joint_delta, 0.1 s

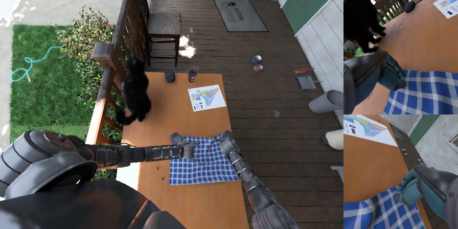R joints 43 23 -90 58 11 -36 80, 567 -154 16, -1 0 -100, 100 0 -1, 10, tips 15 34 124, 21 59 125, 4 59 125, -13 61 122. L joints 3 2 -47 74 -28 -94 121, 351 98 16, -2 1 -100, -32 -95 0, 11, tips 15 -33 124, 21 -59 125, 4 -60 125, -13 -61 122. Torso joints 547. Base. Camera 204 34 925, 29 22 -93, 61 -79 0

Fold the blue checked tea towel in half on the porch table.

R499494494489497506507502t500499500i500501500m500501500r500500500 L488512501510500510505501t500500500i500499500m500500500r500500500
